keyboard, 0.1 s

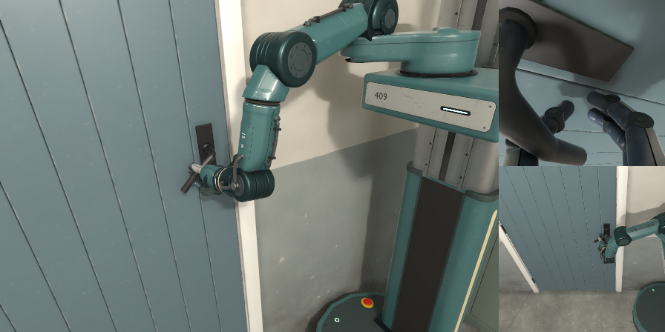R -153 340 672, -62 29 73, 49 87 7, 11, tips 0 -14 123, 10 11 123, -10 11 123. Camera 1296, -3 43 90, 100 6 0

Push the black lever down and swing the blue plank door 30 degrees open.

> d5 s13 k1 x11
